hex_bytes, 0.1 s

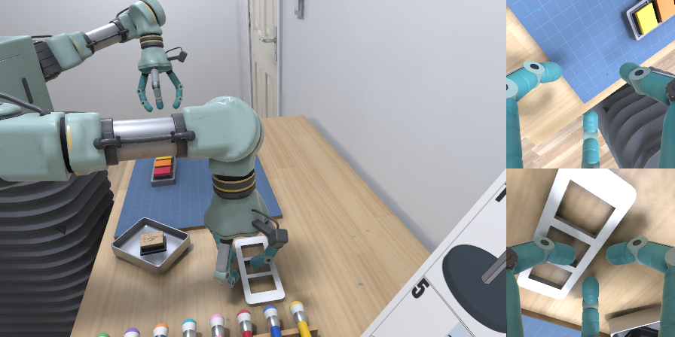R -35 404 420, 0 100 0, -98 0 -17, 34, tips 0 -25 133, 22 13 133, -21 12 132. L -262 287 931, 9 94 -33, 16 -34 -93, 65, tips 0 40 147, 35 -20 146, -35 -20 147. Base. Camera 412, -2 47 88, 100 3 0

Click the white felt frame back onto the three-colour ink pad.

7F97FD804800800800C228008008008008008008008008008008008008008008008A2800800800800800800800800800800800800
